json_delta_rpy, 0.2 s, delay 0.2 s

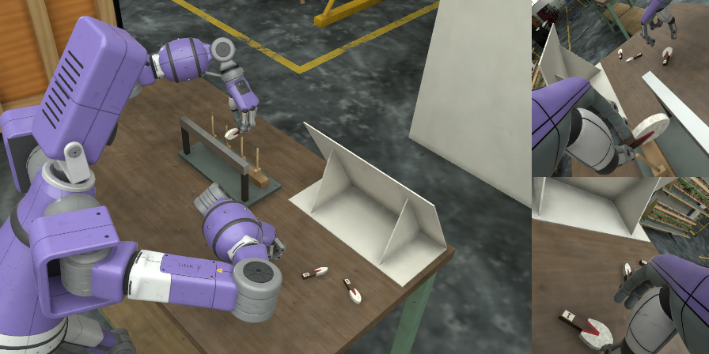R 468 -96 64, 1 -1 -100, 90 -44 2, 54, tips 15 12 124, 23 81 125, 6 82 125, -10 40 66. L 584 268 179, 0 -4 -100, -23 97 -3, 5, tips 16 -36 124, 24 -56 125, 8 -55 125, -10 -43 56. Base. Camera 51 -948 1173, 33 67 -67, 90 -44 2

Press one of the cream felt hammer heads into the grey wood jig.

{"left": {"position": {"x": 0.5, "y": -0.1, "z": -7.5}, "rotation": {"roll": -0.3, "pitch": -0.4, "yaw": -0.5}, "grip": 0.00}}
